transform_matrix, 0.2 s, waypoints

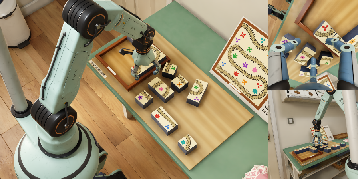R 406 55 101, -1 1 -100, 98 18 -1, 78, tips 0 -47 147, 41 24 146, -41 23 147. Base. Camera -105 -651 1345, 28 45 -85, 78 -62 -7
matrix: -0.179 0.984 -0.012 0.406 0.984 0.179 0.007 0.055 0.009 -0.011 -1.000 0.101; gripper: 0.078; thumb: 0.000 -0.047 0.147; index: 0.041 0.024 0.146; middle: -0.041 0.023 0.147
base: 0.000 0.000 0.000

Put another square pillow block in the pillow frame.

matrix: -0.339 0.941 -0.015 0.398 0.941 0.339 -0.004 0.011 0.002 -0.016 -1.000 0.101; gripper: 0.077; index: 0.040 0.023 0.146; middle: -0.040 0.023 0.147
